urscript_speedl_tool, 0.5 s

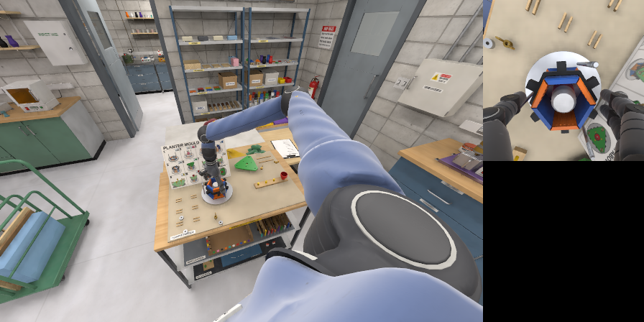R -171 775 682, 0 100 1, -66 -1 75, 136, tips 0 -80 177, 15 77 179, -15 81 178. Base. Camera 1745, 0 65 76, 100 0 0

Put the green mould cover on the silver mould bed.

speedl(in_tool([-0.001, 0.001, -0.087, 0.00, 0.00, 0.00]), a=5)
rq_move(27)
set_thumb([0.000, 0.000, 0.000])
set_index([0.000, 0.001, -0.002])
set_middle([0.000, -0.002, 0.000])
set_base([0.000, 0.000, 0.000])
